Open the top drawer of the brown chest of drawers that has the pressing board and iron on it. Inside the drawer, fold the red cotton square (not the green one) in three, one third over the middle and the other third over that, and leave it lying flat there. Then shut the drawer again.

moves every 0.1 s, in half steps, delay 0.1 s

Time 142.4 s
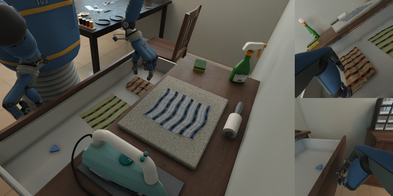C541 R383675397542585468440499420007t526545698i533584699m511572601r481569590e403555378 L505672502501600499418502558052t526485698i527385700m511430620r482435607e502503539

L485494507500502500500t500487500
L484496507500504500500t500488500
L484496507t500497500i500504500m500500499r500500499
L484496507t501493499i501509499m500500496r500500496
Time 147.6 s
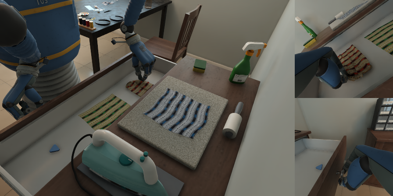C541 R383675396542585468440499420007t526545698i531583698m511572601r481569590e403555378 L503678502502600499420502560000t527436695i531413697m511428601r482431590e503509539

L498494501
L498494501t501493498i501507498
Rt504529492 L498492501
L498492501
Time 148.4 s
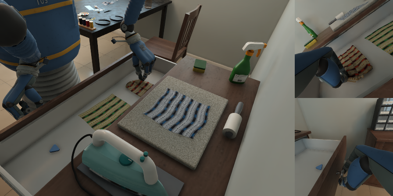C541 R383675396542585468440499420007t525545698i531583698m511572601r481569590e403555378 L503677502502600499420502560000t527435696i531414698m511428601r482431590e503508539

L492472493
L490466491
L491470491t501491497i501509497
L493478494
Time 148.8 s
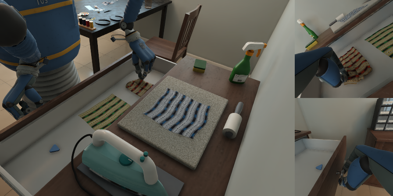C541 R383675396542585467440499420007t525545698i531583698m511572601r481569590e403555378 L503673501502600499420502560000t527434696i531414698m511428601r482431590e502505539

hold
hold
hold
hold
L503482492505500496500
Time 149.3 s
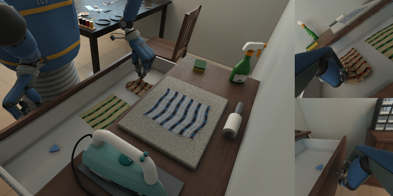C541 R383675396542585468440499420007t525545698i531583698m511572601r481569590e403555378 L502671501502600499420502560000t527434696i531414698m511428601r482431590e501502538

L508470479511500491500
L510462454518500486500
L506464430521500484500
L497472409523500483500
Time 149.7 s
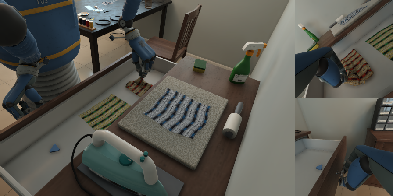C541 R383675396542585467440499420007t525545698i531583698m511572601r481569590e403555378 L504668498506600503420503560000t527434696i531414698m511428601r482431590e499499532

L483484398523500483500
L471494395523500483500
L458502396523502483500
L443512412519502485500e398524364
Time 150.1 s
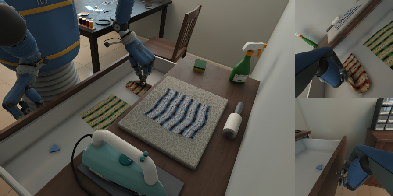C541 R383675396542585468440499420007t525545698i531583698m511572601r481569590e403555378 L503666484513598515420502560000t527434696i531414698m511428601r482431590e485495508

L429518433516502486500e435538409
L423522469e472546451
L429522503
L440520531498500501500
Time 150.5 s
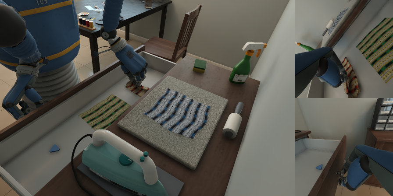C541 R383675396542585468440499420007t525545698i531583698m511572601r481569590e403555378 L494669475520595524420502560000t527434696i531414698m511428601r482431590e472498491

L452518545
L464520542494500505500
L473524534
L483520521
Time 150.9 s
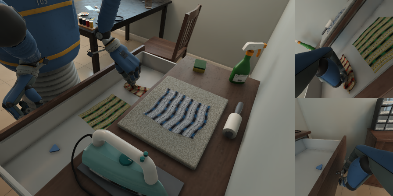C541 R383675396542585468440499420007t525545698i531583698m511572601r481569590e403555378 L486672480520596522420502560000t527434696i531414698m511428601r482431590e474503490

hold
hold
hold
hold
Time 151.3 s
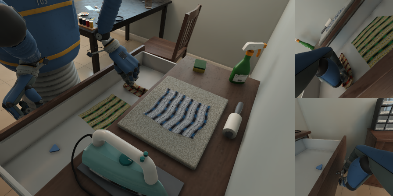C541 R383675396542585468440499420007t525545698i531583698m511572601r481569590e403555378 L485674482519596521420502560000t527434696i531414698m511428601r482431590e476507491

Rt503529492
hold
hold
L499498503
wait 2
Lt501493498i501508497m500500502r500500501
L497498499t500500499i500501499m500500503r500502507
Lt500507501i499494501m500502510r500504511
L497498497t499511502i498490502m500502515r500502509
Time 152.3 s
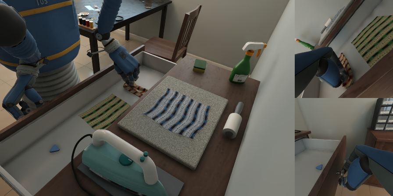C541 R383675396542585468440499420007t525545698i531583698m511572601r481569590e403555378 L485674482518596521420502560000t527434696i531414698m511428603r482432592e476507491

L495500498t500512502i499490502r500501509
L495500498i499494501m499500508r500501507
L495500498t500507500i499494500r500501505
L495498498t500503500i499497500m500500502
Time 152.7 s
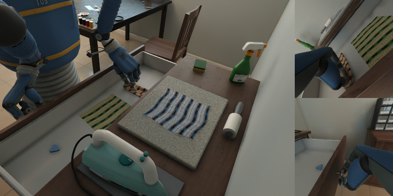C541 R383675396542585468440499420007t525545698i531583698m511572601r481569590e403555378 L484675481518596521420502560004t526447698i529403700m511430618r482435605e475507490

L495498498t500506500i499494500
L495500498t500503500
L495500498t500507500i499493500
L494500496498500501500t500503500i500497500
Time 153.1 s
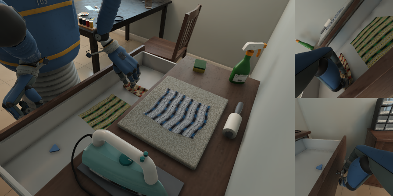C541 R383675396542585468440499420007t525545698i531583698m511572601r481569590e403555378 L484675481518596521420502560013t526453698i528398700m511430620r482436606e475507490

L488494488495500502500t500510500i499490500
L482486480492500506500t500510500i499490500
L484474479487500510500t500508500
L492462486482500513500
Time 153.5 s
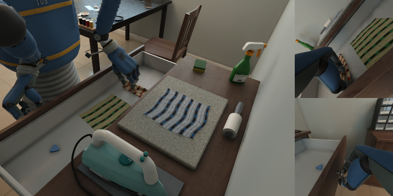C541 R383675396542585468440499420007t525545698i531583698m511572601r481569590e403555378 L482675479517597520420502560026t526462698i528389700m511430620r482436606e475507490

L504454498479500516500
L516452511477500517500
L533458534479498516500
L554466557482496514500
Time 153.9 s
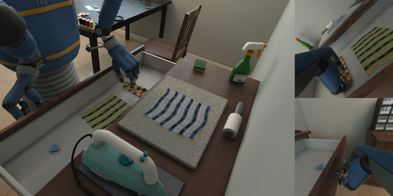C541 R383675396542585468440499420007t525545698i531583698m511572601r481569590e403555378 L481669477511599511420502560031t526465698i527385700m511430620r482436606e481502498

L571478580486494513500
L586484595490492511500e572480647
L586488600493492510500e563484645
L583490597494492507500e551484635
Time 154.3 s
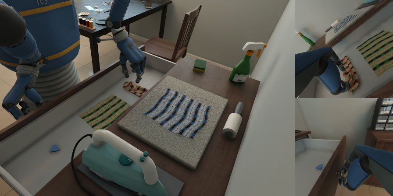C541 R383675396542585468440499420007t525545698i531583698m511572601r481569590e403555378 L490665485504600503419502558031t526465698i527385700m511430620r482436606e492497517

L568490579
L551492560496494502500
L531494539
hold
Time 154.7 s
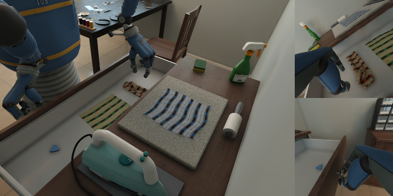C541 R383675396542585467440499420007t525545698i531583698m511572601r481569590e403555378 L501664498500600500417500556031t526465698i527385700m511430620r482436606e498495537

L506496508
L501496502502500499500
hold
hold
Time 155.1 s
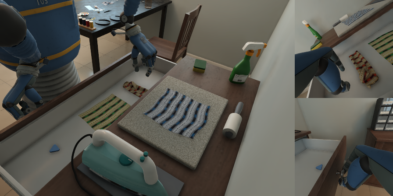C541 R383675396542585467440499420007t525545698i531583698m511572601r481569590e403555378 L503664500500600499416500555031t526465698i527385700m511430620r482436606e499494540

hold
L499500478t500495500i500505500
L500502452501502502500t500488500i501513500
L501506419t501499500i500502499
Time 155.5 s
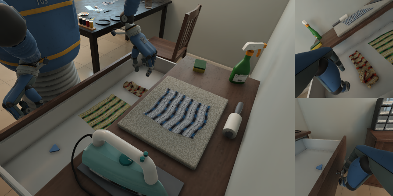C541 R383675396542585467440499420007t525545698i531583698m511572601r481569590e403555378 L503664500500600500417500555030t526464698i527386700m511430620r482436606e499494539

L503508394503504503500t501495500i501505499m500500499r500500499
L503508378503504503500t500499500i500504500m499500500r500500501
L502510377503504503500i500503500r500500501
L501516394501504502500t500496500i500504500m500500501
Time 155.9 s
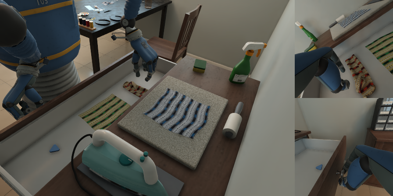C541 R383675396542585467440499420007t525545698i531583698m511572601r481569590e403555378 L504666487498600501417498556019t527457698i528394700m511430619r482436606e495494528

L499526419501504502500t500496500
L498538452t500501500i499500500r500500499
L498544475t500495499i501506499m500500498r500500497
L499546492t500498500i500501500m500499500r500500499
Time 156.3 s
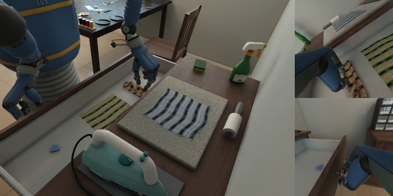C541 R383675396542585468440499420007t525545698i531583698m511572601r481569590e403555378 L504670473496600503418495558014t527454698i528397700m511430620r482436607e490496516

L500544500t500498500i500501500
L497530503497498497500t500501500m500500501
L494518505t499504500i499496500r500500501
L492504506t499506500i499494500
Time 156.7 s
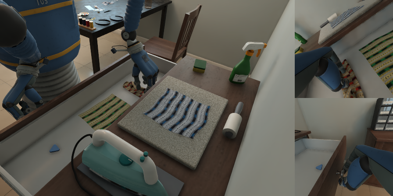C541 R383675396542585468440499420007t525545698i531583698m511572601r481569590e403555378 L504677471496600503419495558012t527452698i529399700m511430619r482436606e492504514

L490500507499496498500
L490500507t500505501i499491501
L490500507500496500500t500504501i499492501
L490500507t500505500i498489500
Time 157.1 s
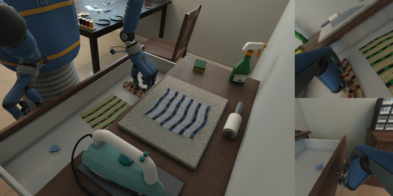C541 R383675396542585468440499420007t525545698i531583698m511572601r481569590e403555378 L503678472497600502418497557020t526458698i528394699m511430620r482436606e492505514

L490500507500498500500
L490500507t500505500i498489500
Rt502529492i506471486 L490500507500498500500t501504500i499491500
L492500506t501506500i499490500
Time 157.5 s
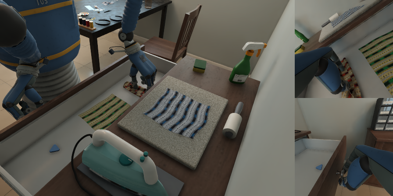C541 R383675396542585468440499420007t525545698i531583698m511572601r481569590e403555378 L502678472498600501417497556030t526463698i527384699m511430620r482436607e492505514

L492500506t500505500i499492500
L492500506501498502500t500506500i499492500
L490498507t500506500i500492500
L490498507t500505500
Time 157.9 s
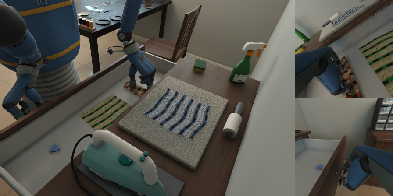C541 R383675396542585468440499420007t525545698i531583698m511572601r481569590e403555378 L501678473498600501416498555041t526469698i526375699m511430619r482436607e492506514

L490500507500498500500t500505500i500494501
L490500507t500504500i500495501
L490500507t500505500
L490500507t500505500i501496500
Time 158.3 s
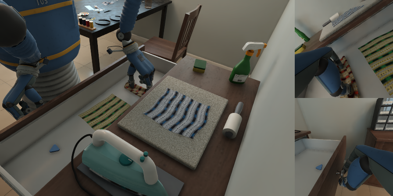C541 R383675396542585467440499420007t525545698i531583698m511572601r481569590e403555378 L500678474498600501416498554050t527475698i526368700m511430619r482436607e492506513

L490500507503498501500t500506500i501495500
L490500507
L490500507t500506500i501494500
L490500507501498502500t500505500
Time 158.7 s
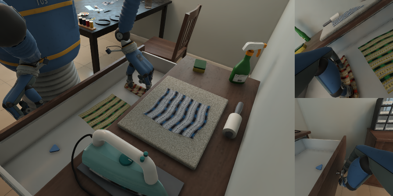C541 R383675396542585467440499420007t525545698i531583698m511572601r481569590e403555378 L499678474499600501416498553058t527481698i526364700m511430619r482436607e492506513

L490500507t500506500i500494499
L490500507
L490500507t500505500i500495500
L492498506t500504500
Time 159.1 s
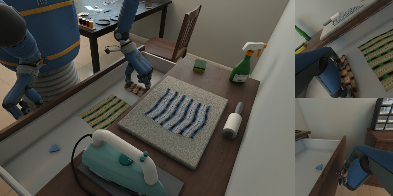C541 R383675396542585467440499420007t525545698i531583698m511572601r481569590e403555378 L497678475498600501415498553068t527487698i527358699m511430619r482436607e492506513

L490498507t500505500i500496500
L490498507t500504500i500497500e504504505
L490498507t500506500i500495500
L490498507500498500500i500496500
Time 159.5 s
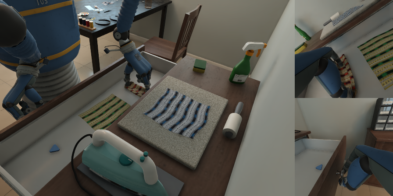C541 R383675396542585467440499420007t525545698i531583698m511572601r481569590e403555378 L496678476498600501415498553075t527492698i527353699m511430619r482436607e492507513

L490498507t500506500i500495500
L490498507
L492498506t500506500i500495500
L491498504i500499500
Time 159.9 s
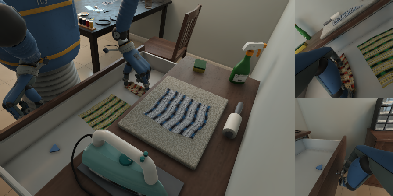C541 R383675396542585467440499420007t524545698i531583698m511572601r481569590e403555378 L495678477498600501415498552084t526499698i526347699m511430619r482436607e492507513

L491498504t500505500i500499500
L489498505
L490498507t500505500i500497500
L490498507i500496500
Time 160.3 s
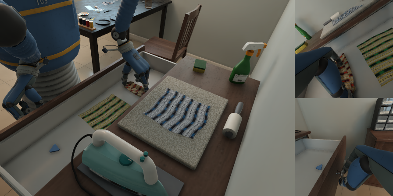C541 R383675396542585467440499420007t524545698i531583698m511572601r481569590e403555378 L494678477498600501415498552091t526505698i526345699m511430619r482436607e492507513

L490498507t500503500i500496500
L490498507t500503500i500495500
L490498507t500504500i500495499
L492498506t500504499i500495498
